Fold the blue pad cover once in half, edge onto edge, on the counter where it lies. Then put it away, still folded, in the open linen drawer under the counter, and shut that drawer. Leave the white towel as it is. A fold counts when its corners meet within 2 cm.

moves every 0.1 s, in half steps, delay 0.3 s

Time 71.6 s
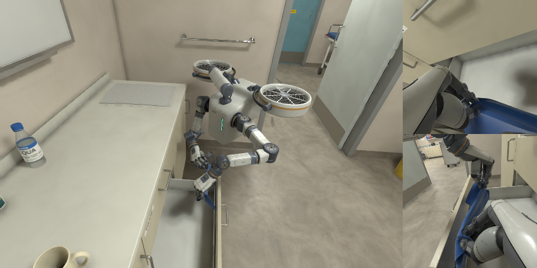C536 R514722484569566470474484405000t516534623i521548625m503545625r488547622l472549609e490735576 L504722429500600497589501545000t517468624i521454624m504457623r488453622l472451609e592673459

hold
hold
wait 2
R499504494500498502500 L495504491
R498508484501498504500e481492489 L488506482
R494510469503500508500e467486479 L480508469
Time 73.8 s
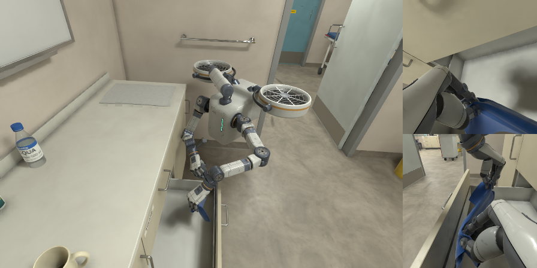C536 R513730471560575472477483404000t517536623i521550626m503545625r488547622l472549609e479728569 L497730418501600498589500546000t517468624i521454624m505456623r488453622l472451609e581676456

hold
hold
hold
hold
R500500500
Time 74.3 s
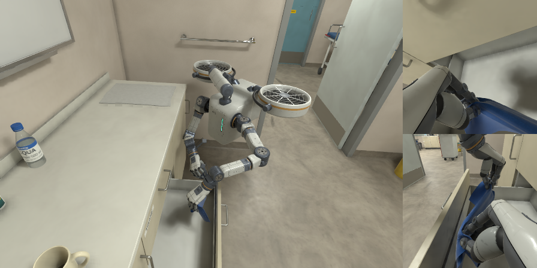C536 R513730471560575472477483404000t517536623i521550626m503545625r488547622l472549609e482730569 L497730418501600498589500546000t517468624i521454624m505456623r488453622l472451609e581676456

hold
hold
hold
hold
hold
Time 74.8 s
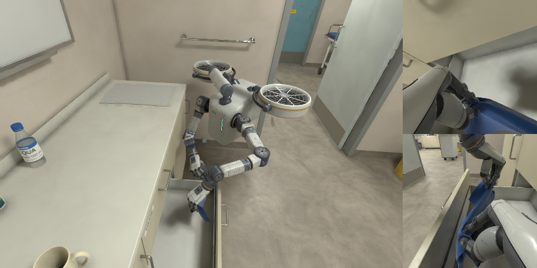C536 R513731471560575472477483404000t517536623i521550626m503545625r488547622l472549609e482730569 L497730418501600498589500546000t517468624i521454624m505456623r488453622l472451609e581676456

hold
hold
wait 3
R504510503501502496500 L500510502
R505520505503504490500e498506514 L501520504
R509532505504508484500e495506524 L501530506
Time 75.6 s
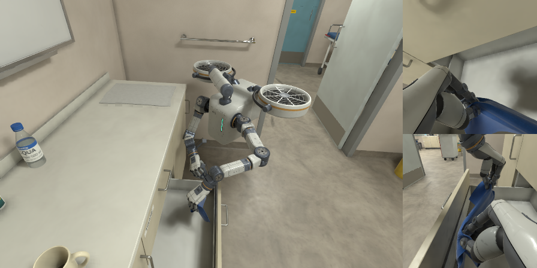C536 R513730471560575472477483404000t517536623i521550626m503545625r488547622l472549609e482730569 L497730418501600498589500546000t517468624i521454624m505456623r488453622l472451609e581676456

R511538506505510480500e496506528 L501534508
R511534508504508482500e499506524 L499532508
R509526507504506486500e498506518 L499526506
R504514503
hold
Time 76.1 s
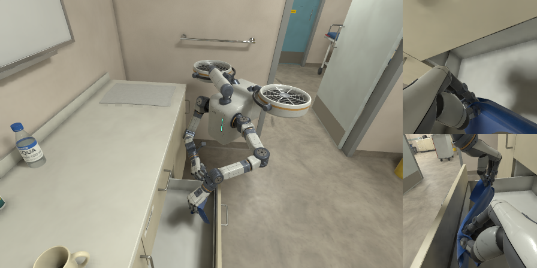C536 R515737472567568470469489405000t517536623i521550626m503545625r488547622l472549609e482731573 L497737420501600498589500546000t517468624i521454624m505456623r488453622l472451609e581678456

hold
L500500500
hold
hold
hold
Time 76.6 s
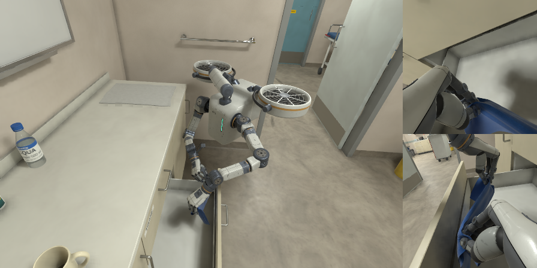C536 R516740473569566470467491406000t517536623i521550626m503545625r488547622l472549609e482732575 L497739421501600498589500546000t517468624i521454624m505456623r488453622l472451609e581679456

hold
hold
Re516506502
R502500500e540514499
Re557518498
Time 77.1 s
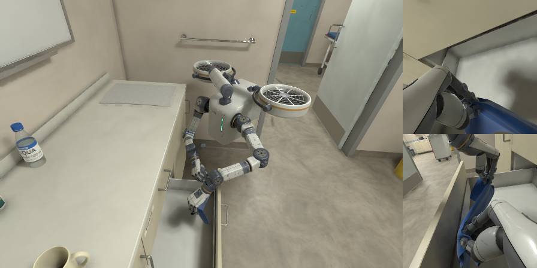C536 R516740473569566470467491406000t517536623i521550626m503545625r488547622l472549609e482732575 L497740421501600498589500546000t517468624i521454624m505456623r488453622l472451609e581679456

Re561516494
Re559512494
hold
hold
hold
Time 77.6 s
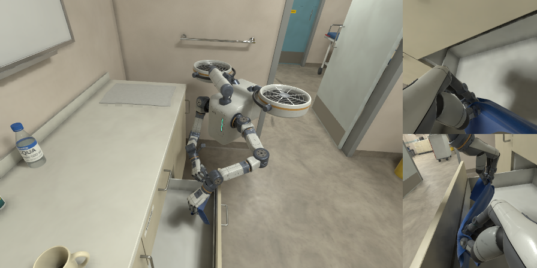C536 R516740473569566470467491406000t517536623i521550626m503545625r488547622l472549609e492735574 L497740421501600498589500546000t517468624i521454624m505456623r488453622l472451609e581679456

hold
R500504500 L500504498
R500518500e506518501 L500518498e498518500
R500534502e506536501 L500534500e498534500
R500542502e502544502 L500544500e498542500
R502542500e500542502 L500544500e498542500
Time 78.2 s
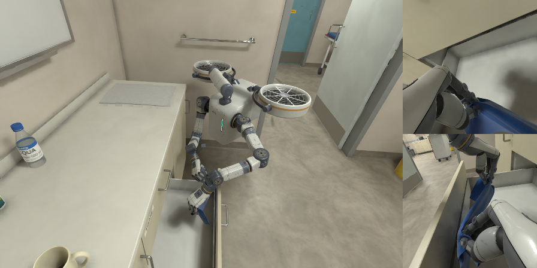C536 R516740473569566470467491406000t517536623i521550626m503545625r488547622l472549609e496736573 L497740421501600498589500546000t517468624i521454624m505456623r488453622l472451609e581679456

R502536500e500540500 L500536500e500540500
R500520500e500526498 L500518500e500526500
hold
hold
hold
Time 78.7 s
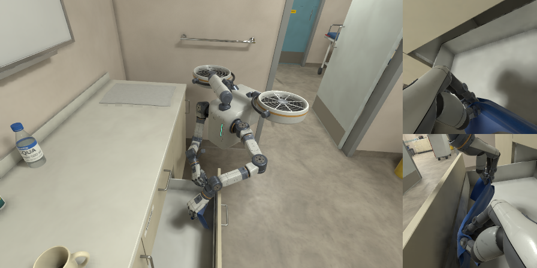C536 R516751473569566470467491406000t517536623i521550626m503545625r488547622l472549609e497746574 L497751421501600498589500546000t517468624i521454624m505456623r488453622l472451609e581689456

hold
hold
hold
hold
hold
hold
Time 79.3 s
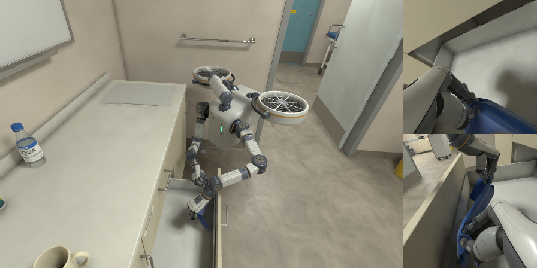C536 R516751473569566470467491406000t517536623i521550626m503545625r488547622l472549609e497747573 L497751421501600498589500546000t517468624i521454624m505456623r488453622l472451609e581690456

R488504502498504500500e486502512 L480508501
R471508506496510501500e470502524 L459520504500502500500
R455514508494516501500e461500535 L440534510498504502500
R448520509492520503500e458498541 L428546512498506502500
R446526511494522503500e460496543 L423560516498506502500
R446528511494520503500e462496539 L427568518498506502500
R450530509494518503500e473496535 L433572519497504504500
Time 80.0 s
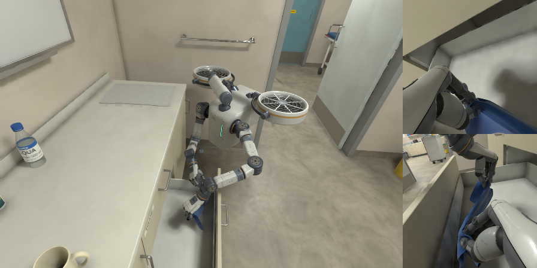C536 R510753473566565463461489409000t517536623i521550626m503545625r488547622l472549609e492747578 L490755422500600498590501544000t517468624i521454624m505456623r488453622l472451609e574693456

R456528508494516501500e490498529 L441568518497504504500
R465522505494514501500e501502520 L453556516
R477516505496510501500 L468538512498502502500
R487508504 L483520506
L494506501
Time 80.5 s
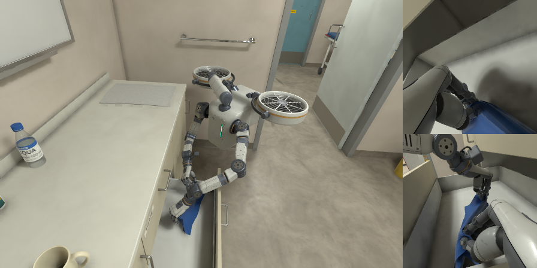C536 R496760475557564448446482418000t517536622i521550626m503545625r488547622l472549609e484746587 L471773427498600497592503539000t517468624i521454624m505456623r488453622l472451609e554702459

hold
hold
Rt503532484
Rt501523490i498485493m501499497r499505500l499505501
Rt499503499i500504499m500512501r499513501l499512501
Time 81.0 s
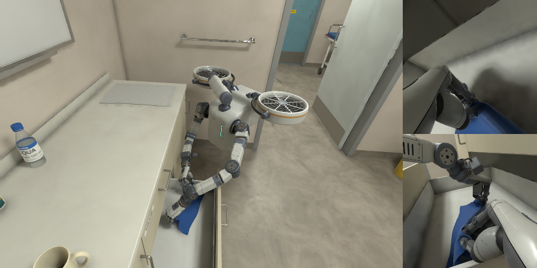C536 R492763475554564445442481421000t517536622i521550626m503545625r488547622l472549609e484747589 L466778429498600496592504538000t517468624i521454624m505456623r488453622l472451609e549706462

Rt498489502i499515500m500522501r499521500l500521501
Rt498485503i499518499m501518501r500517500l501517500
Rt498485502i499517499m501514500r501511499
R500500500t499494501i500507500m500506500l501504499
Rt500498500i500501500m500502500
hold
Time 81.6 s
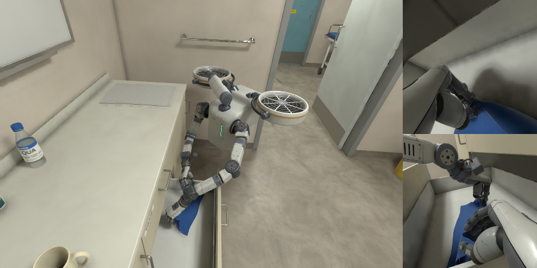C536 R493762476554564445442481421020t516529624i521564626m504565626r486566622l471568610e484747589 L466778429498600496592504538000t517468624i521454624m505456623r488453622l472451609e549706462

Rt499498500
Ri500499500 L500500500502500500500
Rt499497500
hold
hold
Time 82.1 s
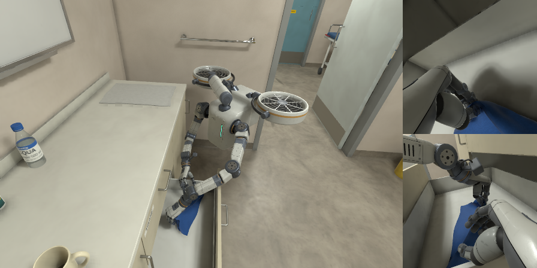C536 R493762475554564445442480421030t516525624i521571625m504570625r487571621l472572609e484747589 L466778429498600496592504539000t517468624i521454624m505456623r488453622l472451609e549706462

R510490501497502494500t498496500
R520478505492504487500
R529460506487504478500t499498500
R535448509484506472500t500501500
R532438518482506469500t501502500
R520432531484506470500
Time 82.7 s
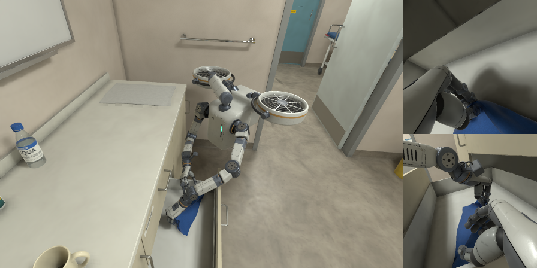C536 R495760476556560443440481422033t514522624i521570625m504570625r487571621l472572609e486747590 L466778429498600497592504539000t517468624i521454624m505456623r488453622l472451609e549706462

R508426545484506470500
R503424555484506470500
R500420557484506470500e524496548
R499422554486504472500e527496542
R500436546487504476500e521496535
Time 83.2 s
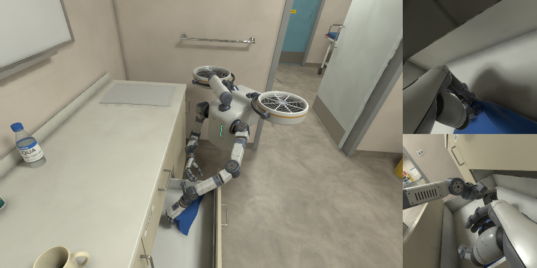C536 R501742483565533432432488428031t515523624i521570625m504570625r487571621l472572609e494749598 L466778429498600497592504539000t517468624i521454624m505456623r488453622l472451609e549706462

R500456532490502483500e515496524
R500478514495500491500e507498511
R501492504e499498504
hold
hold
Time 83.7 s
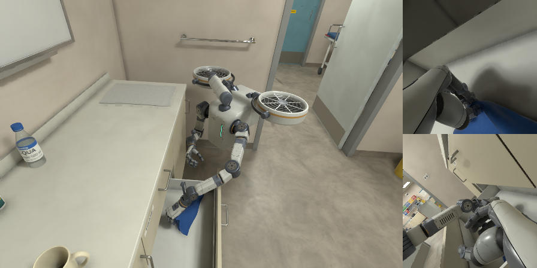C536 R501723496567509426426496432031t515523624i521570625m504570625r487571621l472572609e500748608 L466778429498600497592504539000t517468624i521454624m505456623r488453622l472451609e549706462

L499502496
L498502488500498502500
L495504479497494506500
L492506473497492508500
L490508468497492508500
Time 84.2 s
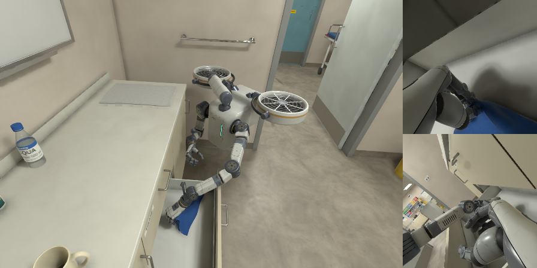C536 R501722496567508426426496432031t515523624i521570625m504570625r487571621l472572609e500748609 L466778429498600497592504539000t517468624i521454624m505456623r488453622l472451609e548706462

L492510469497492508500
L492512471497492508500
L493512475497494506500
L496510481497496504500
L499508490t503464483r500499500
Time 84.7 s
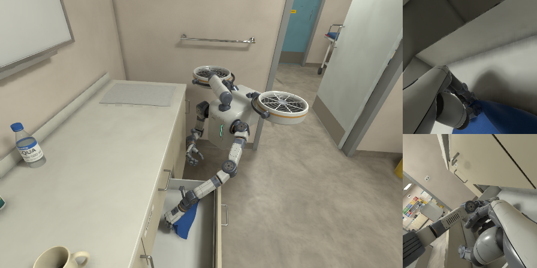C536 R501722496567508426426496432031t515523624i521570625m504570625r487571621l472572609e500748609 L464780422493600494589509544000t517468624i521454624m505456624r488453622l472451609e544709465

L499506494498498502500t502472489i498511494m499500498r499494501l499495501
Lt499492498i500492501m499488501r499486501l498486501
L500500500500500500500t498506500i499480501m499476503r500484500l500481500
Lt497510501i498480501m500480501r501484499l501485500
Lt498512502i498484500m500486501r501491499l501493499
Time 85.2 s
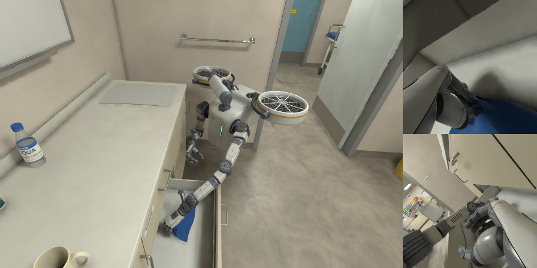C536 R501722496567508426426496432031t515523624i521570625m504570625r487571621l472572609e500748609 L463783418489599492587513547000t517468624i521454624m505456624r488453622l472451609e539711468

Lt500505501i499494500m500496500r500495500l501496499
hold
Lt500503500i500498500m500498500r500496500l501495500
L500496500
L500490500500502498500t500505500i500496500m500495500r500495500l500495500
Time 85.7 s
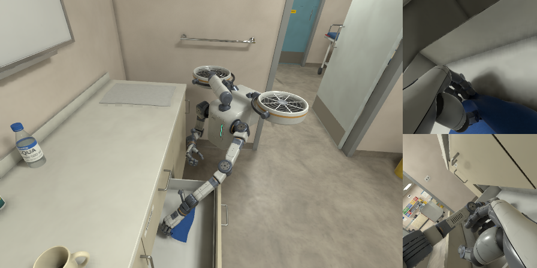C536 R501722496567508426426496432031t515523624i521570625m504570625r487571621l472572609e500748609 L463783418489599492587513547028t515475624i521431625m504431625r488432621l472432610e539711468

L501480504503504496500
L507472509503506496500t500504500i500496500m500496500r500496500l500495500
L516468518503510494500m500497500r500497500l500497500
L524464528503514494500t500504500i500496500m500496500r500496500l500496500
L535466539503516494500r500497500e565466467
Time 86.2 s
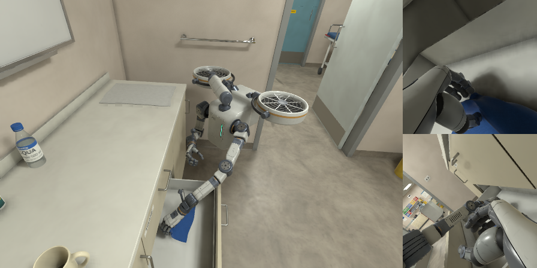C536 R501722496567508426426496432031t515523624i521570625m504570625r487571621l472572609e500748609 L463780418490599493588512546037t515480624i521427625m504427626r488426622l472425609e541710467

L544468546505516493500t500505500i500496500m500496500r500496500l500496500
L550468551505518493500i500497500
L551468551505520493500
L544474546505518493500
L537478539505514495500
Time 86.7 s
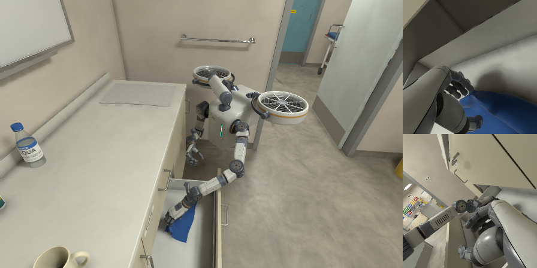C536 R501722496567508426427496432031t515523624i521570625m504570625r487571621l472572609e500748609 L471771426494600496593507535048t515485624i521422625m504421626r488421622l472419609e556702459

L526484528503510496500
L518488519503508496500
hold
L502498502
hold
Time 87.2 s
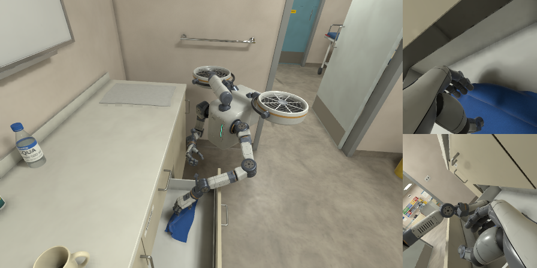C536 R501722496567508426427496432031t515523624i521570625m504570625r487571621l472572609e500748609 L482764437499600499598501522052t514487624i521420625m504420626r488420622l472417609e570697456

hold
L500502502500506500500
L497504504500512502500
L497506510500520502500
L498508514500528502500
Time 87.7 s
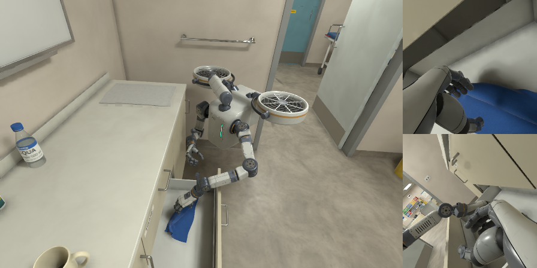C536 R501722496567508426426496432031t515523624i521570625m504570625r487571621l472572609e500748609 L483764438500600500598500520052t514487624i521420625m504420626r488420622l472417609e570697456

L498510516500532502500
L496510518499532504500
L496512518501534504500
L498510516502536502500
L498510516500536502500
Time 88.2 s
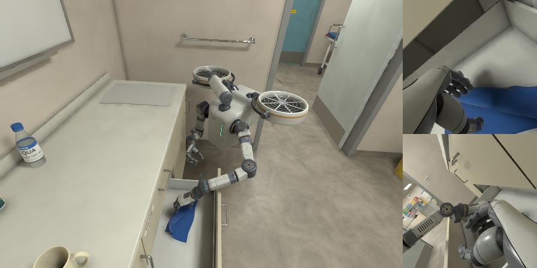C536 R501722496567508426426496432031t515523624i521570625m504570625r487571621l472572609e500748609 L483766442499600501600501497052t514487624i521420625m504420626r488420622l472417609e569699457

L498510516499534504500
L498512516499534504500
L500512516500534502500e475508505
L504514515500534502500e477508505
L509516511501534504500e475510505
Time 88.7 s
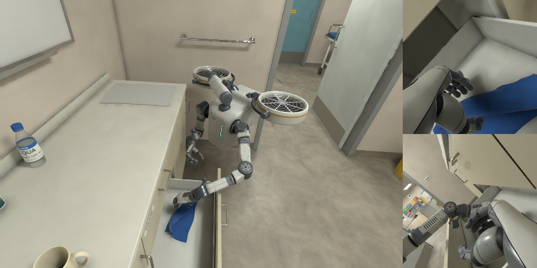C536 R501722496567508426426496432031t515523624i521570625m504570625r487571621l472572609e500748609 L482768446496600502594504467052t514487624i521420625m504420626r488420622l472417609e565704458

L513520510504534503500
L513520508502536502500
L513520508501534504500
L515520508503534505500
L515520508504532503500
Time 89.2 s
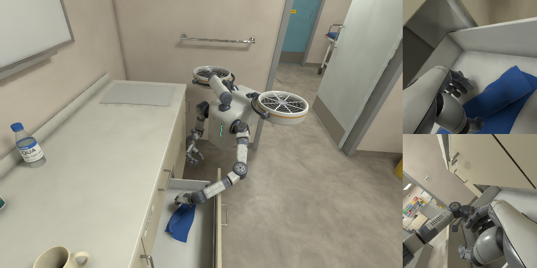C536 R501722496567508426426496432031t515523624i521570625m504570625r487571621l472572609e500748609 L483773450495600506579508439052t514487624i521420625m504420626r488420622l472417609e558707460

L513518508502530502500
L509512507502524502500
L505508505502516502500
hold
hold
